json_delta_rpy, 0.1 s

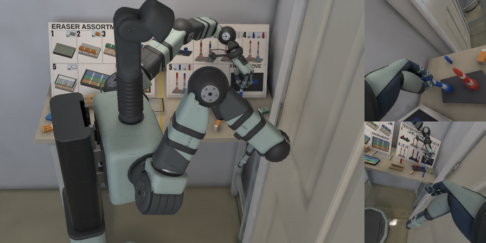R 372 -75 230, -34 24 -91, 65 76 -4, 81, tips 13 -10 103, 18 89 104, 3 89 105, -11 90 102. L 560 367 126, 1 -8 -100, -51 86 -7, 2, tips 13 -32 104, 21 -45 106, 5 -46 104, -8 -35 49. Base. Camera -111 -895 1158, 25 71 -66, 96 -29 4

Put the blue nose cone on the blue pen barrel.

{"right": {"position": {"x": 0.1, "y": 0.3, "z": 0.0}}, "left": {"position": {"x": 0.3, "y": 0.2, "z": 0.0}, "rotation": {"roll": 0.1, "pitch": 0.0, "yaw": 0.6}, "grip": 0.00}}
